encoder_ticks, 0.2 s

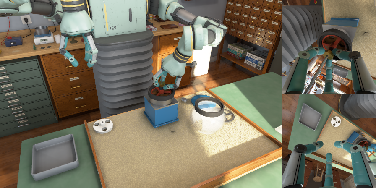R joints 110 41 -90 95 -119 128 98, 498 -223 1137, 0 0 -100, -5 100 0, 36, tips 0 -26 147, 22 13 147, -22 13 147. L joints 74 24 -68 86 -122 127 53, 459 66 967, -39 -26 -88, 73 49 -47, 23, tips 0 18 145, 18 -10 146, -17 -10 145. Torso joints 381. Base. Camera 1120 -246 1393, -80 26 -55, 33 94 -3
3305,2509,1029,3129,697,3501,3160,36,0,-26,147,22,13,147,-22,13,147,2892,2325,1270,3031,657,3489,2649,23,0,18,145,18,-10,146,-17,-10,145,381,0,0,2048

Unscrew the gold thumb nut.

3304,2509,1029,3130,697,3501,3160,36,0,-26,147,23,13,147,-23,13,147,2774,2381,1434,3181,586,3423,3040,8,0,9,140,1,-3,138,-1,-2,137,381,0,0,2048
